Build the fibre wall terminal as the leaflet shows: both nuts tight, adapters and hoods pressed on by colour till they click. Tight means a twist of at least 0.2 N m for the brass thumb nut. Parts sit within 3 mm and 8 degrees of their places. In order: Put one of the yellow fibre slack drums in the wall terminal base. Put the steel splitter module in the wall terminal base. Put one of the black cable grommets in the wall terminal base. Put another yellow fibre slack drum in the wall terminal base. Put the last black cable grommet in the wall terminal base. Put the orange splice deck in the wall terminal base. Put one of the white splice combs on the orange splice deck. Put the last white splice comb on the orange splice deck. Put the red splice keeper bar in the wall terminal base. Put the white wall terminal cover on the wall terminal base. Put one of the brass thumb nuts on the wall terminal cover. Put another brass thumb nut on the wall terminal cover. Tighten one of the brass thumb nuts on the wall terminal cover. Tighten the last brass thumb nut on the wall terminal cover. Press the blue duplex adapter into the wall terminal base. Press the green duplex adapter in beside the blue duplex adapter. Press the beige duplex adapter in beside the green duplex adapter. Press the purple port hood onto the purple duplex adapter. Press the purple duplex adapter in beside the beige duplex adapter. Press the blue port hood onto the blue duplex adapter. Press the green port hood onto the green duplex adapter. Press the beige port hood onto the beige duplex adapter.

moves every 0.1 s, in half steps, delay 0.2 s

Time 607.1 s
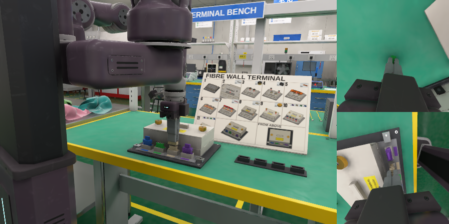C512 R508562432500600500453500412005e511437447 L515572530500600500523500403005e485460498

R499502502
R497500505
R496502500
R497500493
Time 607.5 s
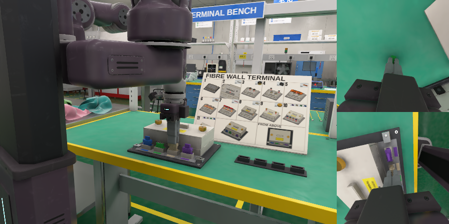C512 R508563432500600500453501412005e510438448 L515572529500600500523500403005e485460498

R501500491
R502502492
R500506496
R501510498
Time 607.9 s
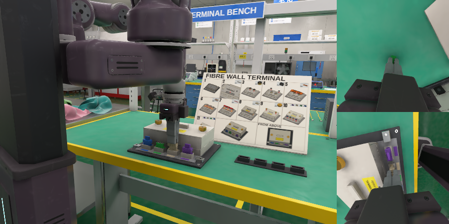C512 R508563432500600501453501412005e511438448 L515572530500600500523500403005e485460498

R501514498
R499514497
R498510496
R498512496
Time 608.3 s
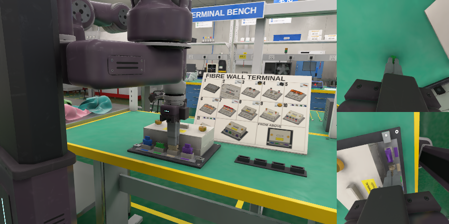C512 R508565432500600501453501412005e511440448 L515572530500600500523500403005e485460498

hold
R499500497500500500500
hold
hold
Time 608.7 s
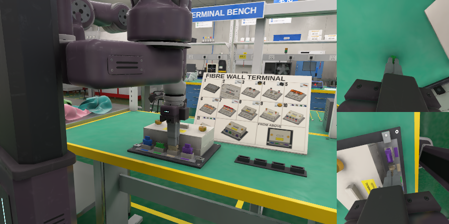C512 R508565432501600501453501412005e511440448 L515572530500600500523500403005e485460498

hold
R498500499
hold
R499498497
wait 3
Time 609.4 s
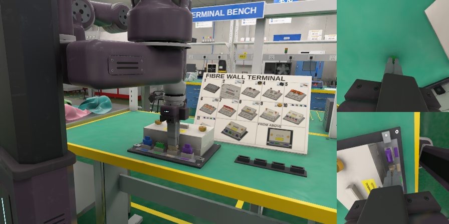C512 R508564432500600501453501412005e511440448 L515572530500600500523500403005e485460498

R499498497500500500515
R499498497500500500509
hold
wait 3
R500500500
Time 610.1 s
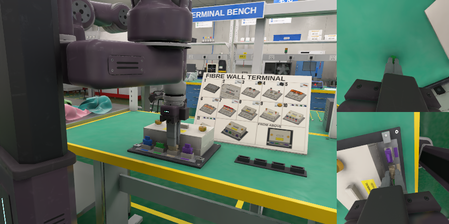C512 R508564432500600501453501412014e511440448 L515572530500600500523500403005e485460498

hold
hold
R498480499 L499474497
R504458498499500502500 L497450489500504500500
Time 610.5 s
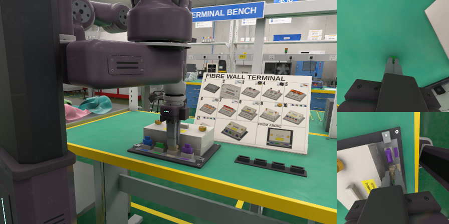C512 R508565432500600501453501412014e511440448 L515572530500600500523500403005e485460498

R523442481 L489442452500522500500
R545440464 L482444410500540500500
R569464443 L480444385499546502500
R584492426e614498438 L479448376498546503500e510454471
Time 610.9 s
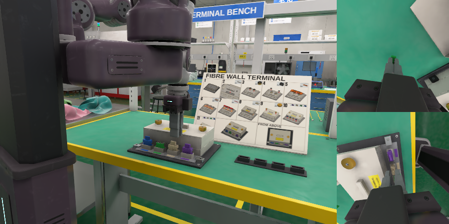C512 R513553429500600501453501412014e517428442 L513562520501600501508500400005e486445494

R579508414e615514424 L480454374499544502500e515430437
R567512407 L478456373499540502500
R557514397 L474456372499534502500
R547514390 L471462373497530501500
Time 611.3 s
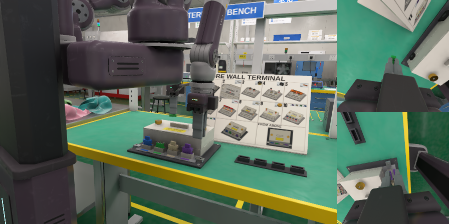C512 R530554412499600501453501412014e544429425 L509551493500600501476501403005e489428480

R533510398 L468472374497526501500
R519508414 L466484373497520501500
R511506439 L470498375499514502500
R503502460 L473510377499510502500
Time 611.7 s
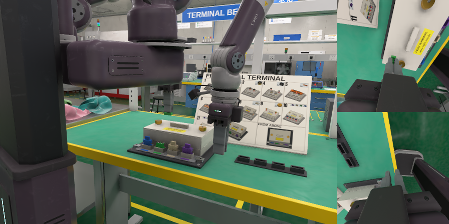C512 R538556391499600502453501412014e563434398 L503545465500600500457500410005e492419462

R500500481 L479532387499506502500
L483552404
L489560440498502499500
L495556476
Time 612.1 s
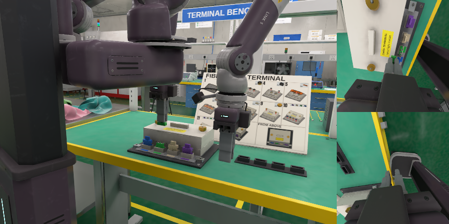C512 R539557385499600501453500412014e565435391 L498552441499600501453500412005e498425440

L499540495
L498520499
L496506500
hold
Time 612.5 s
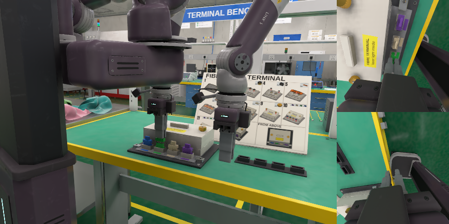C512 R539557385500600500453500412014e565435391 L498561438499600500453500412005e502434437

hold
hold
hold
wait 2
R497498501
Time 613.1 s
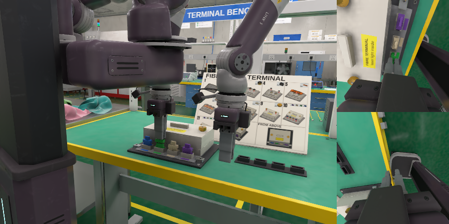C512 R539557385500600501453500412014e565435391 L498561437499600500453500412005e503434437

L497500501
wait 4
L497502501
L499506502
L501508498
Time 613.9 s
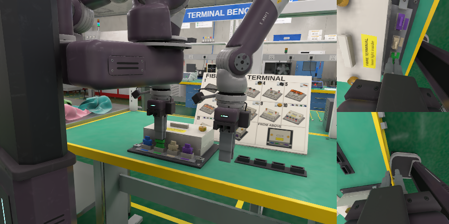C512 R539557385500600501453500412014e565435391 L497562438499600500453500412005e503435437

hold
L496502502
L495502504
hold
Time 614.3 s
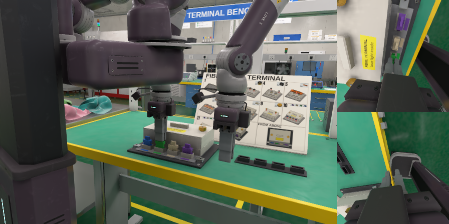C512 R539557385500600501453500412014e565435391 L498563438499600500453500412005e503436437

L497498498
L499498495
hold
L498502499
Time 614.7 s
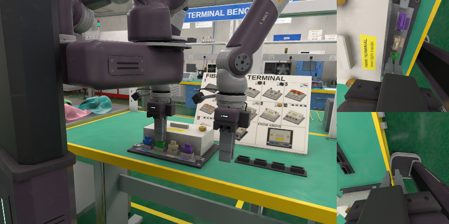C512 R539557385500600500453500412014e565435391 L498563438499600500453500412005e503436437

L497508501
L497510501
L500510500
L500514500
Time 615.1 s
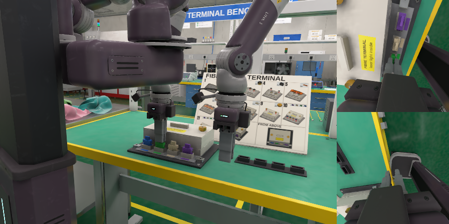C512 R539557385500600501453500412014e565435391 L498564438499600500453500412005e504437437

L498516499
L498498499500500500500
hold
hold
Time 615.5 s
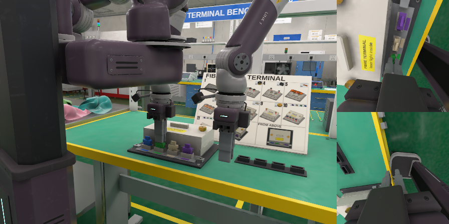C512 R539557385500600501453500412014e565435391 L498564438499600501453501412005e504437437

hold
hold
hold
L498500499
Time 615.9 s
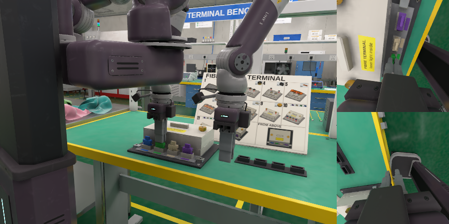C512 R539557385500600501453500412014e565435391 L498564438499600501452500412005e504437437

L498502499498500499500
L497504501
L497508501
L498510499
L498514499
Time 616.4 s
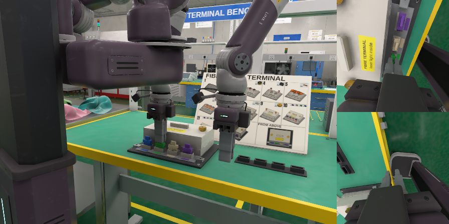C512 R539557385500600501453500412014e565435391 L498564438499600500453500412005e504437438

L497516501
L499500502500500500500
hold
L498500499
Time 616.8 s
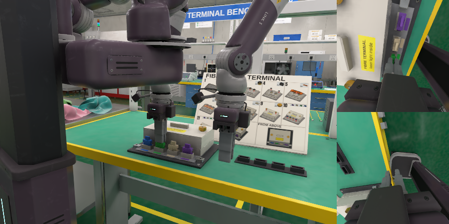C512 R539557385500600501453500412014e565435391 L498564438499600500453500412005e504437437

L498500499
hold
hold
L498500499500500500514
L498500499498500499509
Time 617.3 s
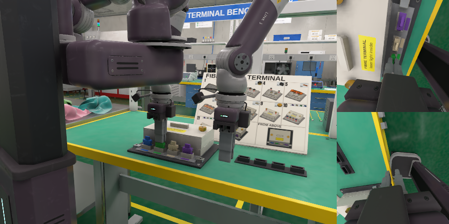C512 R539557385500600501453500412014e565435391 L498564438499600501453500412005e504437437

hold
hold
hold
hold
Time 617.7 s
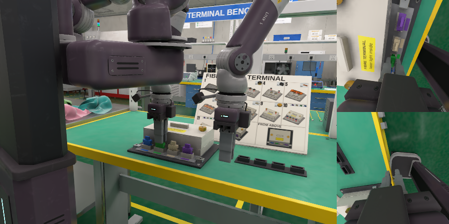C512 R539557385500600501453500412014e565435391 L498564438499600500453500412014e504437438

L496476500
L495448501
L487420511
L478398522
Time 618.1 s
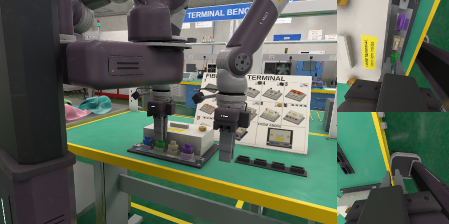C512 R539557385499600501453500412014e565435391 L498559438500600500453500412014e501432438

L468398530
L462412533
L467438527
L477462519
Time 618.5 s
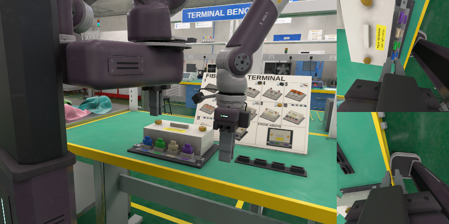C512 R539557385499600501453500412014e565435391 L492538444500600500453500412014e488411444

L488482509
hold
L497498501
hold
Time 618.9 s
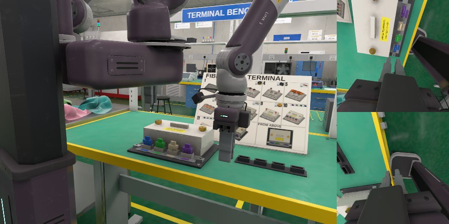C512 R539557385500600501453500412014e565435391 L489533446500600500453500412014e483406446

hold
hold
hold
hold
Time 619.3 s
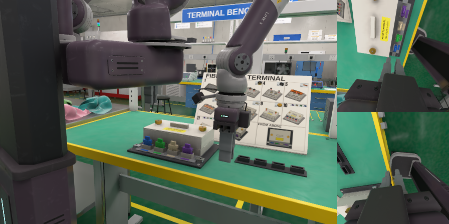C512 R539557385500600501453500412014e565435391 L489533446499600500453500412014e483406446

hold
hold
hold
hold
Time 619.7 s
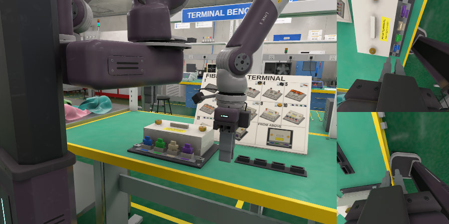C512 R539557385500600501453500412014e565435391 L489533446499600500453500412014e483406446

hold
hold
hold
hold
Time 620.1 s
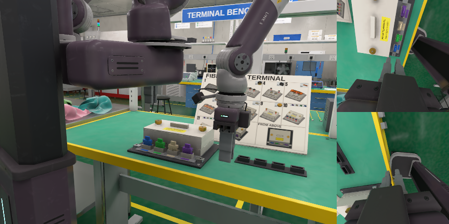C512 R539557385500600501453500412014e565435391 L489533446499600500453500412014e483406446

done
